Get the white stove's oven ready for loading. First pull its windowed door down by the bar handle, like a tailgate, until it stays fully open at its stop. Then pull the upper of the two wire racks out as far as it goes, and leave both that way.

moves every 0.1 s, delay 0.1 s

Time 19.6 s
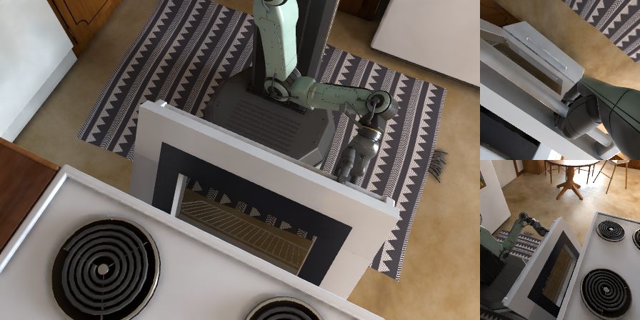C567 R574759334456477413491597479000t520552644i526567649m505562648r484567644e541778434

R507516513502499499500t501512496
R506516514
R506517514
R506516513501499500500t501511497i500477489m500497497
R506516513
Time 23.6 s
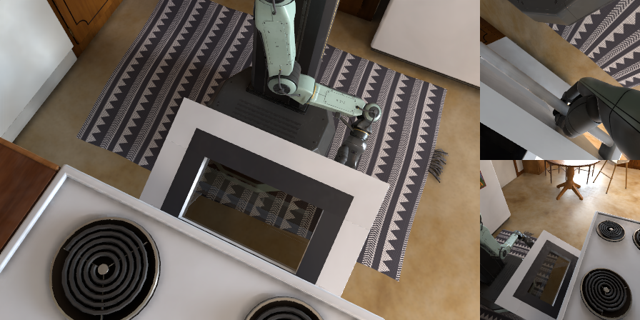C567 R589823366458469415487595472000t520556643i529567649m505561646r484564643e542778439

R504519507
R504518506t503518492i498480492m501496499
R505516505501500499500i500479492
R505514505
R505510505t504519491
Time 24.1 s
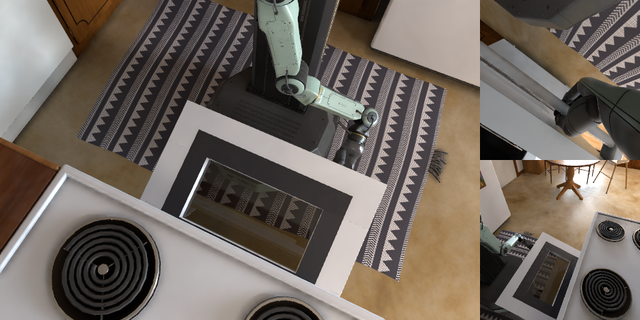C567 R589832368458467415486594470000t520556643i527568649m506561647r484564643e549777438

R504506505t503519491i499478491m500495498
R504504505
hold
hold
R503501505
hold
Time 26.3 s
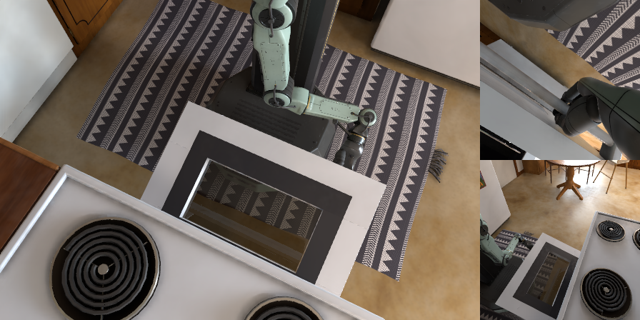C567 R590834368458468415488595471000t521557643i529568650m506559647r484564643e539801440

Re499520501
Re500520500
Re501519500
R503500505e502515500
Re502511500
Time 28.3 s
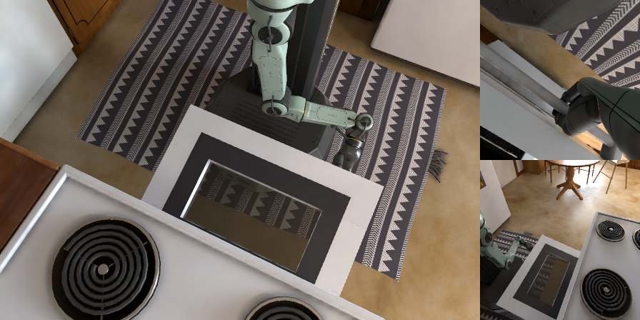C567 R590844368459466416486594469000t521557643i530567650m506559647r484564643e539816440

R501517504
R502517505501500500500t503519490m500496498
R502517505500500500500
R502517505
R502516505
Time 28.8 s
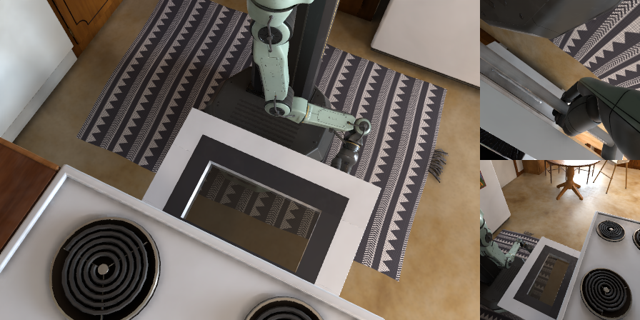C567 R590852368458464416486593467000t521557643i530567650m505558646r484564643e541816440

R502514505501501501500
R501512505i496478491
R501509505
R502506505
hold
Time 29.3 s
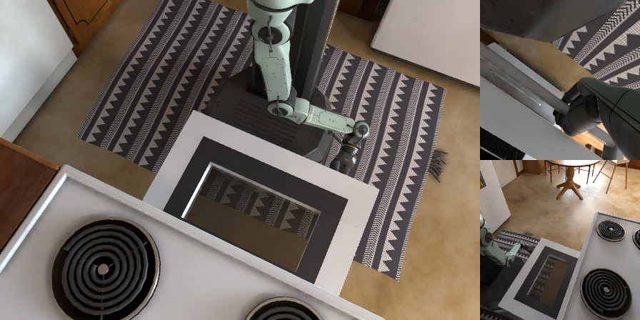C567 R590857368458463417485593467000t520557643i527567650m505558646r484564643e544816439

hold
R503506504
R503508503
R503510504
R503510504
R503511504501500500500
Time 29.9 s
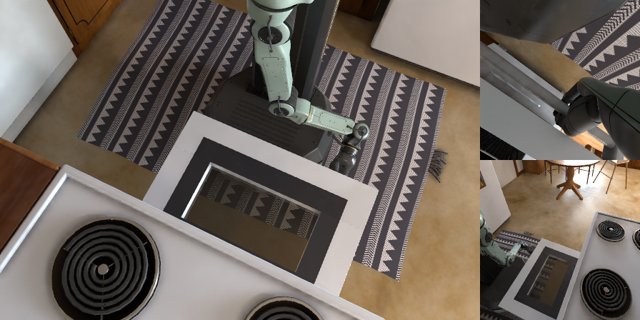C567 R590859368458463417484593467000t520557643i527567650m505558646r484564643e545816439

R503510504
R503507505501500499500
R503504505
hold
hold
R503506504
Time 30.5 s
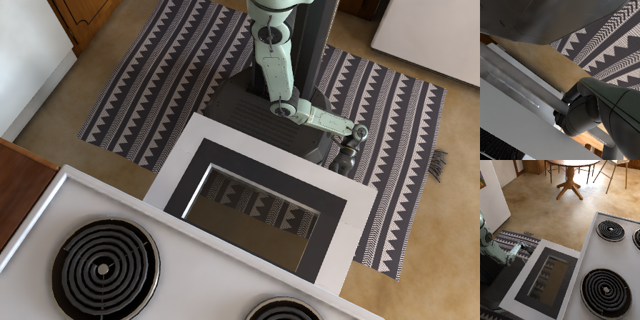C567 R590862368459463417485593466000t520557643i527567650m505558646r484564643e546815439

R503508504
R502510504501500500500
R502511504
R502512503
R502513503t504523489
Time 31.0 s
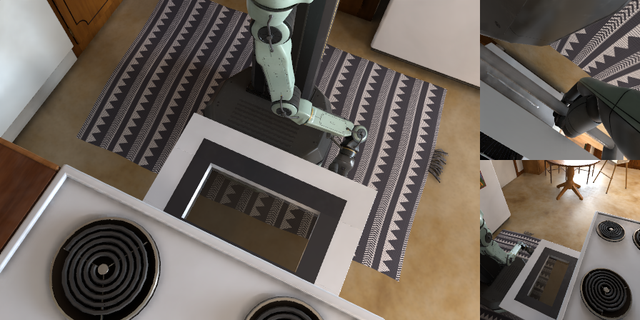C567 R590863368459463417484593466000t520553644i527564649m505556646r484564643e548815439

hold
hold
hold
R501506503t502514495i500491497
R500502502t500501500i500500501m500501500
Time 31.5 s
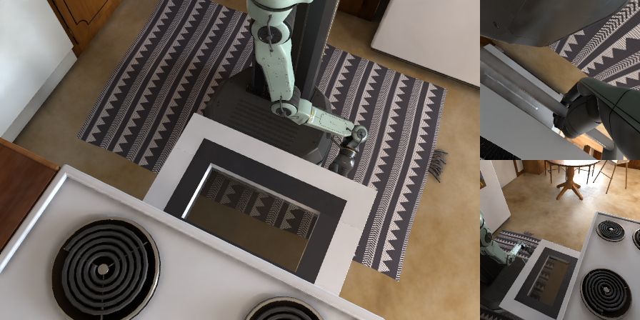C567 R590864368459464416485593468000t520551645i527563649m505556645r484564643e547815439

R502502504t500499500i500500499r500501500
R503503505t500501500i499497499m500499500r500499500
R504503505t500502499i500497499m499500500r500501500
R504503505i500497499m500501500
R504503506t500500499i500499498m500504500r500505500
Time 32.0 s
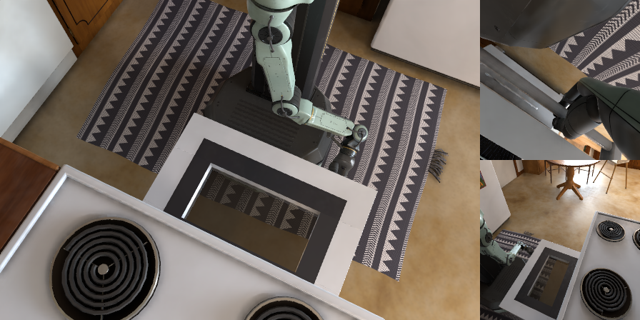C567 R590865369459464416485593467000t521546647i527567651m505557646r484564643e548815439

R503503506t500503499i499497498m500502500r500502500
R503504505t500501498i499500498m500505500r500504500
R504504505t500500499i500500499m500506501r500502501
R505504506500500500500t499495500i500506499m500513502r500507501
R505504507t499489501i500510499m501516501r500509501
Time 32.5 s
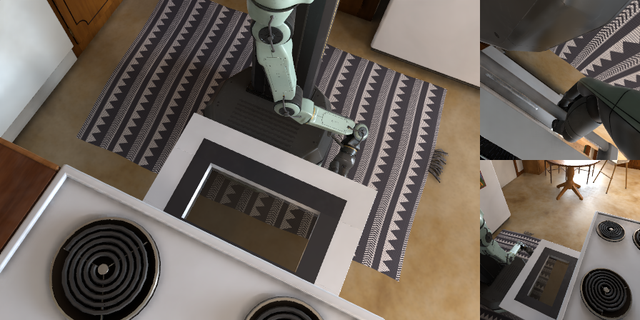C567 R591865371459463417484593467008t520542647i527571649m505566648r484572645e550815439

R506505509t499485501i500512499m502518501r500510500
R506505509t500489502i500509500m502514501r500509500
R505504509t500497501i500504501m500504501r500504500
R504505509t501502501i500499502m499496501r500499500
R504506509t500504500i500497501m499494500r500497500
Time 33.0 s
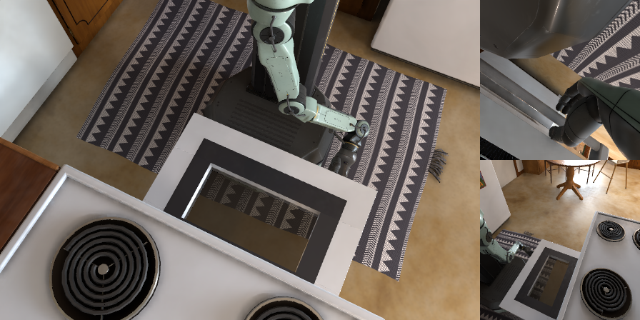C567 R594867376459463417484593467038t519528648i527584649m506586650r484584645e553814440

R504506510t500503500
R505504511r500499500
R506503512
R506501512
R505500511
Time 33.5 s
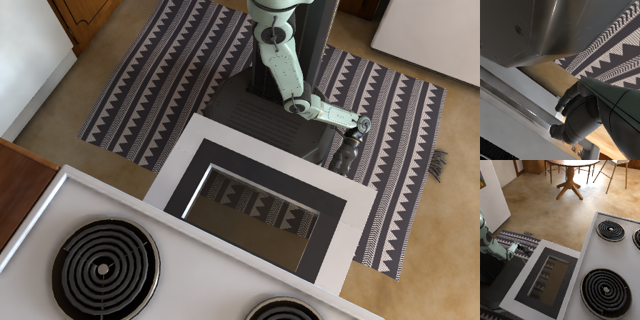C567 R597869382459463417484593467031t519531649i527581650m505581650r484582645e557813441

R505498510
R504497507
R502499503
hold
R500501500
hold
R500501501t500499500r500501500
R501499502
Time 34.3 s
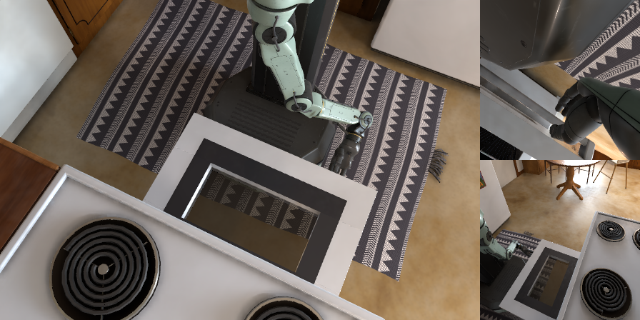C567 R598867386459463417484593467031t519531649i527581650m505581650r484582645e559812442

R502496502
R503493504
R504490505500499500500
R504487505
R503484504499499500500
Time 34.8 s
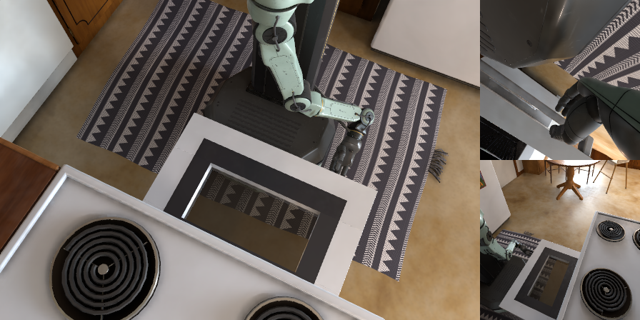C567 R600864388459464416485593467032t519530649i527581650m505581650r484583645e557813443

R503480502499498500500
R501477500
R500474499499497501500
R501471499499496501500
R500469500499497500500
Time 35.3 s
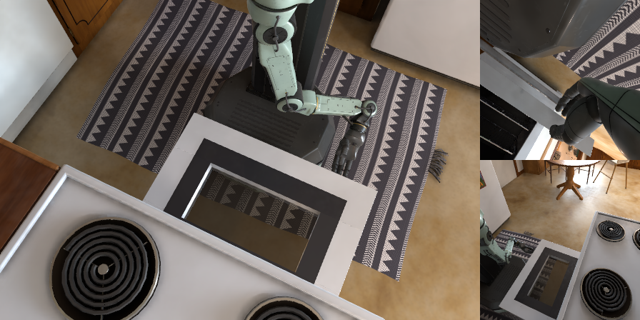C567 R601851389462464415486593466032t519530649i527581650m505581650r484583645e549815443

R499467500499498500500
R498467498499498501500
R497468496500498501500
R493469493
R489469490499500500500
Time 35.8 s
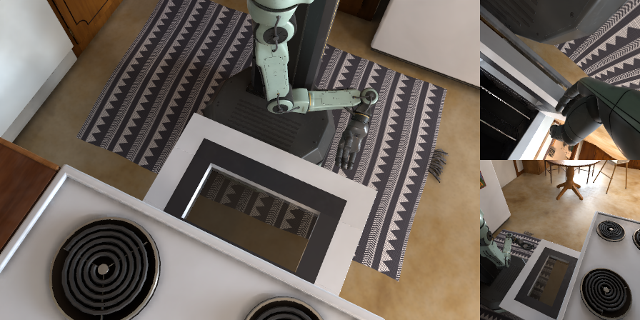C567 R600833388467465412488594467032t519530649i527581650m505581650r484583645e541816443

R488471488500500500500
R488474487500500500500
R486475485501500500500
R484475483501501500500
R483476482501501499500
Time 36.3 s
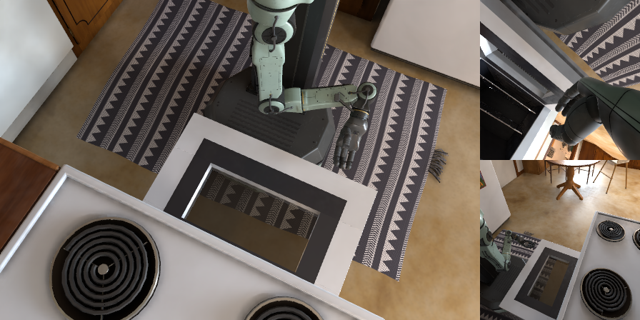C567 R594817381467467412489594469032t519530649i527581650m505581650r484583645e534817442

R482477481502501499500
R481479479502502499500
R481481478502502499500
R479483477502501499500
R479486477502501499500
